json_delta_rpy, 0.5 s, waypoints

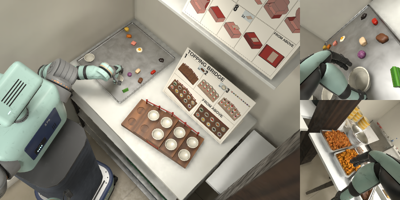R 389 -210 284, 0 0 -100, 100 0 0, 81, tips 13 -10 103, 18 89 104, 3 89 105. L 91 519 48, 0 0 -100, 5 -100 0, 63, tips 13 -1 104, 18 -77 106, 3 -77 106. Base. Camera 590 -222 1448, -18 44 -88, 90 44 3

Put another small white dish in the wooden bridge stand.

{"right": {"position": {"x": -0.1, "y": -0.2, "z": -0.1}}, "left": {"position": {"x": -0.2, "y": 0.5, "z": -21.5}, "rotation": {"roll": 0.0, "pitch": -0.1, "yaw": 0.0}, "grip": 0.85, "thumb": {"thumb_x": 0.0, "thumb_y": 2.0, "thumb_z": 0.0}, "index": {"index_x": 0.0, "index_y": -3.0, "index_z": 0.0}, "middle": {"middle_x": 0.0, "middle_y": -3.0, "middle_z": 0.0}}}
